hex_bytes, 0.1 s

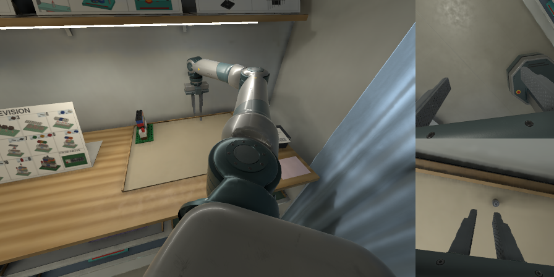R -62 484 808, 0 100 0, 96 0 29, 29. L -569 153 -417, 0 100 0, 30 0 95, 128. Base. Head -72 41. Camera 577, 0 66 75, 100 0 0

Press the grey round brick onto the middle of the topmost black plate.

80F825879800800800C58800800800800800800000800800800800800
